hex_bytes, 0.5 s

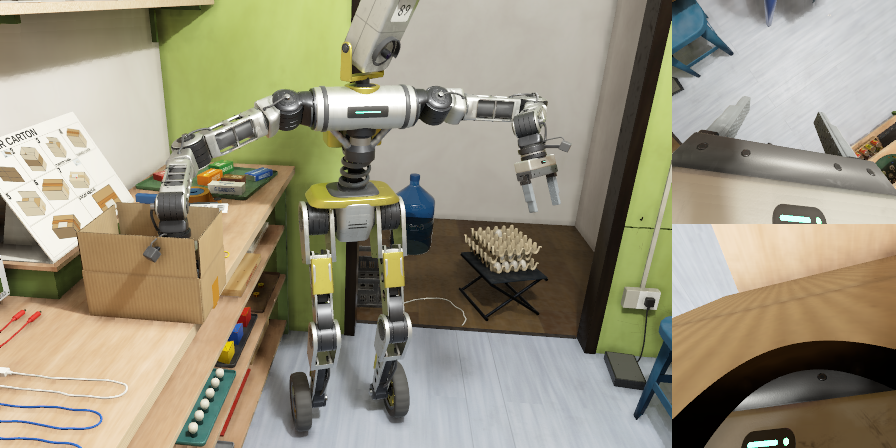R -345 632 1116, 0 100 0, -99 0 10, 55. L 545 495 1353, 25 91 -34, -80 -1 -60, 90. Base. Camera 675, 1 38 92, 100 -1 0

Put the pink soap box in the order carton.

8147FD88A8008008008C08008008008008008002E8800800800
